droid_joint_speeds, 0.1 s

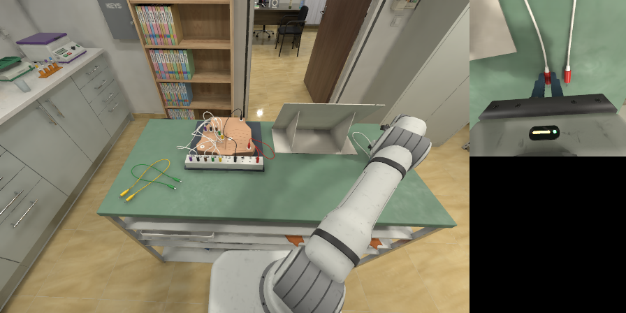R joints 45 67 47 -2 67 -38, 573 -521 13, -4 0 -100, -12 -99 0, 12. Torso joints 541. Base. Head 0 48. Camera 3 150 690, 67 0 -74, 0 -100 0

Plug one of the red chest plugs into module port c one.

[0.06, -0.29, 0.39, 0.00, -0.11, -0.01, 1.00, -0.001, 0.000, 0.000, 0.00, 0.00, 0.00]
